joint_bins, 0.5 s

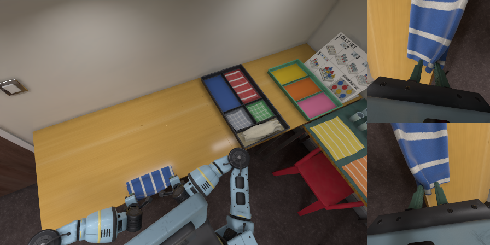R joints 134 34 -107 139 -124 86 19, 443 -119 850, 55 0 -83, 83 0 55, 28. L joints 142 30 -114 138 -123 80 23, 445 110 850, 56 0 -83, -83 1 -56, 29. Torso joints 315. Base. Camera 251 -48 1943, 41 -22 -89, -41 -91 4

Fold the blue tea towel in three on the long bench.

126 128 127 129 126 129 130 39 126 127 127 129 125 129 131 41 128 128 128 128
